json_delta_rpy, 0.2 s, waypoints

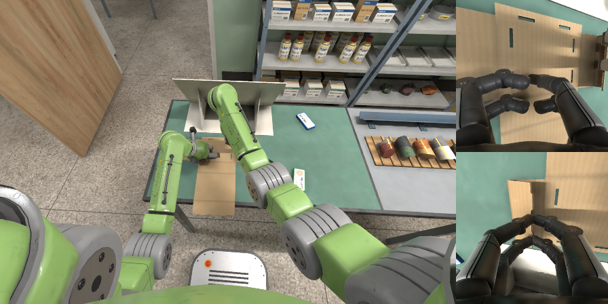R 575 -6 914, 2 -25 -97, -4 97 -25, 0, tips 18 -4 147, 18 7 147, -18 5 146, -18 -4 146. L 529 114 876, 39 -35 -85, 1 -92 38, 0, tips 0 0 146, 18 -11 108, -18 -11 108, -18 11 108. Base. Head 4 58. Camera 99 6 1597, 53 4 -85, 7 -100 0

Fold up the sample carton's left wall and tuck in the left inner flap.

{"right": {"position": {"x": 0.0, "y": 0.0, "z": 30.0}, "rotation": {"roll": 9.0, "pitch": 0.5, "yaw": 0.0}, "thumb": {"thumb_x": 0.0, "thumb_y": 6.3, "thumb_z": -3.0}, "index": {"index_x": 0.0, "index_y": -9.1, "index_z": -4.0}, "middle": {"middle_x": 0.0, "middle_y": -8.1, "middle_z": -3.3}, "ring": {"ring_x": 0.0, "ring_y": 6.5, "ring_z": -2.8}}, "left": {"position": {"x": -2.0, "y": -0.1, "z": -10.0}, "rotation": {"roll": 0.9, "pitch": 1.1, "yaw": 0.1}, "thumb": {"thumb_x": 0.2, "thumb_y": -4.4, "thumb_z": -1.5}, "index": {"index_x": 0.0, "index_y": -0.1, "index_z": -0.1}, "middle": {"middle_x": 0.0, "middle_y": -0.2, "middle_z": -0.1}, "ring": {"ring_x": 0.0, "ring_y": 0.2, "ring_z": -0.1}}, "base": {"forward": 0.3, "left": -0.5, "turn_left": 0.0}}
